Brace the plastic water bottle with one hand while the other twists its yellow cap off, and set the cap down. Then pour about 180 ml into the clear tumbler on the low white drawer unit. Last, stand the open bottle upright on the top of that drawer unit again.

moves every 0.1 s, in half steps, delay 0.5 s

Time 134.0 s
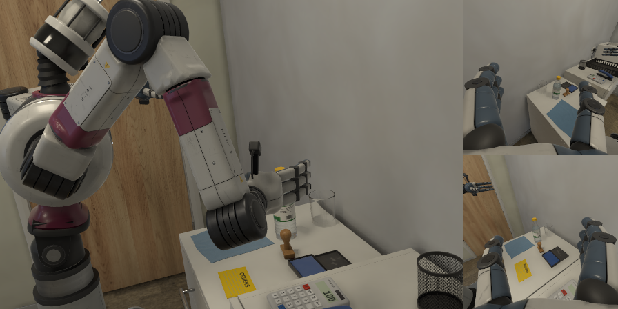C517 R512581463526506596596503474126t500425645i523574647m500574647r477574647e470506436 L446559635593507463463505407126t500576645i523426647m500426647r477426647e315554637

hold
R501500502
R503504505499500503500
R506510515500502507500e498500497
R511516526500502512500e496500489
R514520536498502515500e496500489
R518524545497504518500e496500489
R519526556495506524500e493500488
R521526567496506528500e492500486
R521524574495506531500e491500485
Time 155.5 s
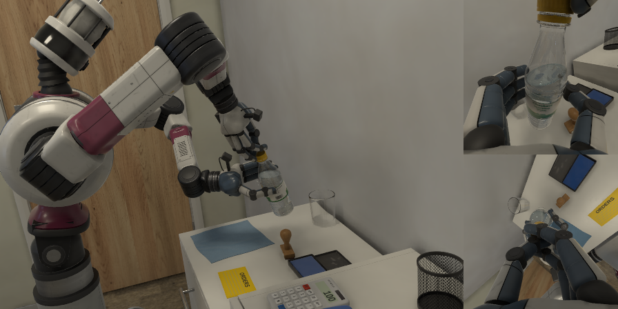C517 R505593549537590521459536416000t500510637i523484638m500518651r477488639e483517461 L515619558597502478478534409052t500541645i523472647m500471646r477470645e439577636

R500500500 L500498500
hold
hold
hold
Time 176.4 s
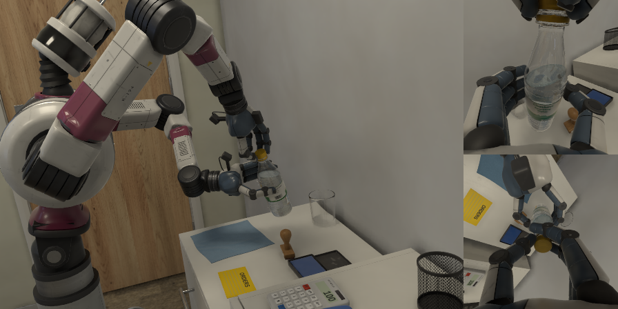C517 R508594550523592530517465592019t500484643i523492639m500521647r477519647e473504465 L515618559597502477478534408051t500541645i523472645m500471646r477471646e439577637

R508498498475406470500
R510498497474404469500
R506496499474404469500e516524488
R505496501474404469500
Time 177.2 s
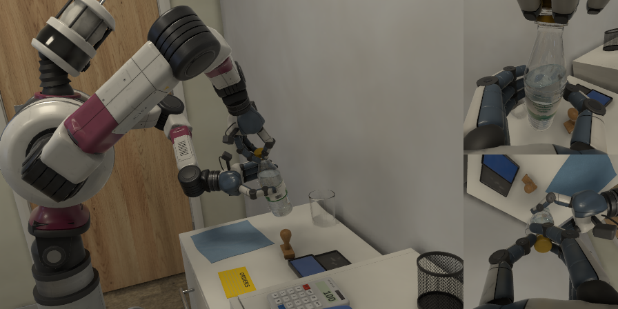C517 R508594549523593529405515527019t500484643i523492639m500521646r477519647e482515456 L515618559597502477478533408051t500540645i523472645m500471646r477471646e438577637

R501492506477406469500
R499492505480420475500
R499492503483438480500
R498496501490464487500
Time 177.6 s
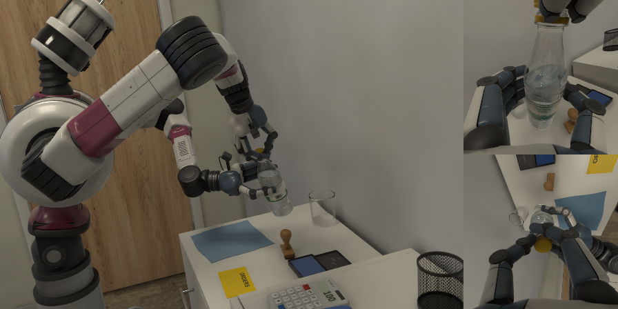C517 R509594548523593528417534456019t500484643i523492639m500521646r477519647e484519455 L515618559597502477478533408051t500540645i523472645m500471646r477471646e438577637

hold
Rt500524488m500479492r500478491
hold
R499496498
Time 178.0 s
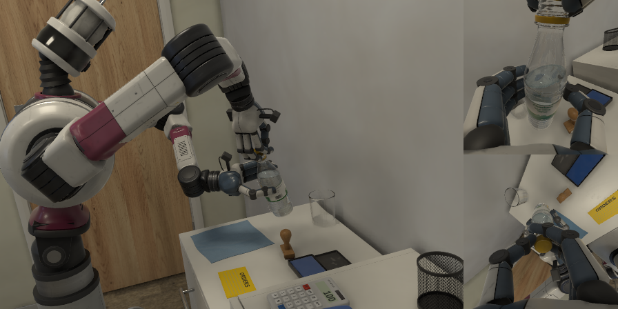C517 R510593548524593529459536416019t500484643i523492639m500521646r477519647e485521455 L515618559597502477478533408051t500540645i523472645m500471646r477471646e438577637

R494480494e497498490
R489462486
R489456465499508505500
R491460445496518509500
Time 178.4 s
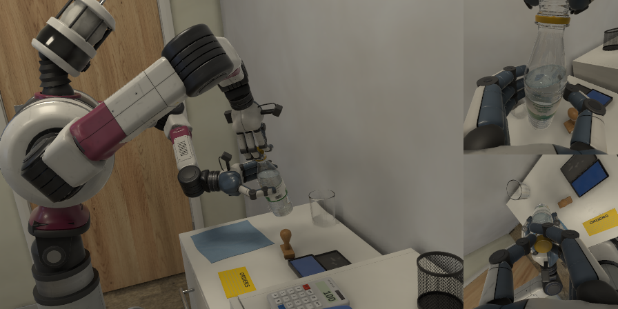C517 R510592548524593528470535411019t500484643i523492639m500521646r477519647e485521455 L515618559597502477478534408051t500540645i523472645m500471646r477471646e438577637

R498480434493526511500
R505498430492532514500
R508508428491534517500e494504466
R506514427491534517500e497510467
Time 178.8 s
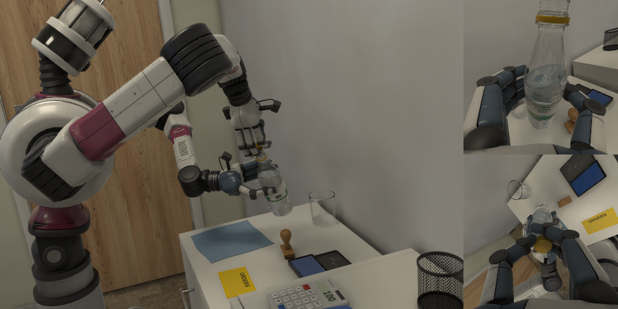C517 R508586544524593528467535412019t500484643i523492639m500521646r477519647e484519451 L515618558597502477478534408051t500540645i523472645m500471646r477471646e438577637

R504528432490534515500
R505548441490532515500
R504572460492528514500
R502594476493526511500
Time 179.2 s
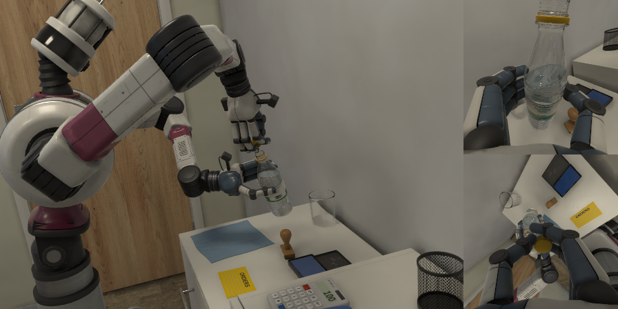C517 R508584532520596520449528419019t500484643i523492639m500521646r477519647e481517442 L515618559597502477478534408051t500540645i523472645m500471646r477471646e438577637

R504606486493524511500e526536520
R503608489493522511500e530544524
R504608486494522510500e529548522
R504608486495522508500e527548521
